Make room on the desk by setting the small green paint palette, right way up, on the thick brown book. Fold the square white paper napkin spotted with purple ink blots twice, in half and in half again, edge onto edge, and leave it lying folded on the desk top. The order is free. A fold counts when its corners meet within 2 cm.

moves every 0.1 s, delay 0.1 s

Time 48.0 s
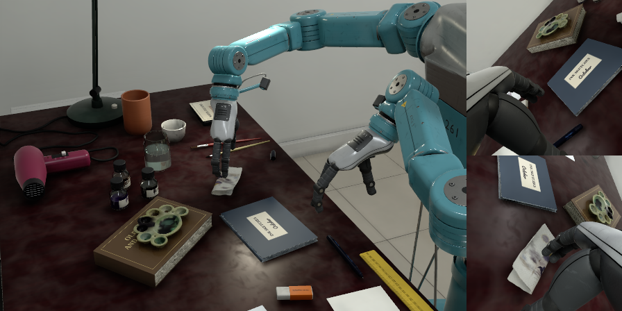C530 R499663529504598518477518404084t515497625i521596625m504596625e550607594 L554646467501600500593500536096t515512623i521394624m504394625e580611404

R500510500
R500509500
hold
R500503501500500499500
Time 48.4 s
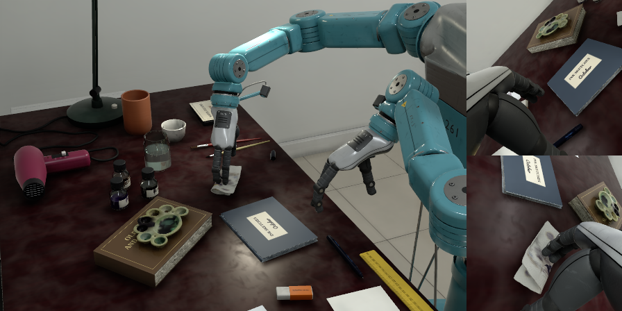C530 R499666529503598517477517404084t515497625i521596625m504596625e550607594 L554646467501600500593500536096t515512623i521394624m504394625e580611404

hold
R501502501
R501494500
R500485498500500500500m499501501
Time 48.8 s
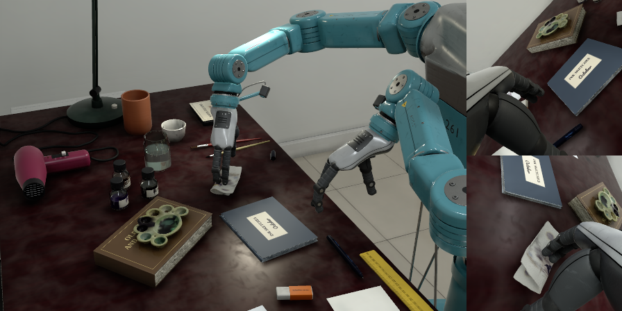C530 R499666529504599517477517404084t515497625i521596625m504596625e551607594 L554646467501600500593500536096t515512623i521394624m504394625e580611404

R497484489496500501500
R495491480491500502500
R494499477489500502500
R495504480490500502500
